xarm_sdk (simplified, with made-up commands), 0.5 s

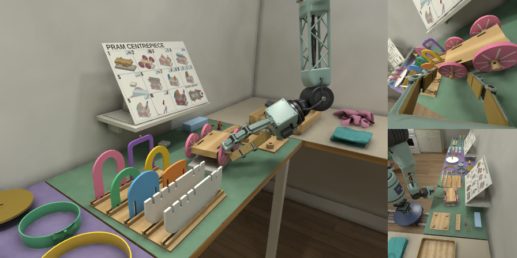R 699 -16 81, 60 60 -53, 12 -72 -68, 103. Base. Camera 302 731 462, 57 -75 -34, -80 -61 0
arm.set_servo_cartesian([699.2, -15.9, 80.9, -127.9, -30.4, -23.3])
arm.set_gripper_position(500)
base.move(0.0, 0.0, 0.0)

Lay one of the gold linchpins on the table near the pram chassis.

arm.set_servo_cartesian([649.2, -45.5, 124.2, -127.5, -26.9, -27.3])
arm.set_gripper_position(257)
base.move(-0.1, 0.0, 0.0)
